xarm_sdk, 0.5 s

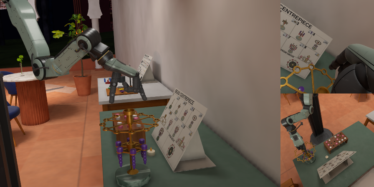R 532 -414 336, 2 -1 -100, 99 -13 2, 75, tips 19 -8 149, 19 120 150, 8 53 89, -13 49 80. Camera 400 -1418 594, 17 96 -23, 98 -19 -5
arm.set_servo_cartesian([532.1, -414.1, 335.7, 178.7, 0.2, 82.3])
arm.set_gripper_position(556)
arm.move_thumb(19.4, -8.1, 148.7)
arm.move_index(19.2, 120.0, 149.9)
arm.move_middle(7.9, 52.6, 89.5)
arm.move_ring(-13.4, 48.6, 79.5)

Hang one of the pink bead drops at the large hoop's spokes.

arm.set_servo_cartesian([537.3, -375.6, 334.1, 178.6, 0.1, 73.4])
arm.set_gripper_position(441)
arm.move_thumb(19.5, 4.4, 149.1)
arm.move_index(19.4, 111.0, 150.3)
arm.move_middle(8.0, 52.6, 90.5)
arm.move_ring(-13.4, 47.6, 79.5)
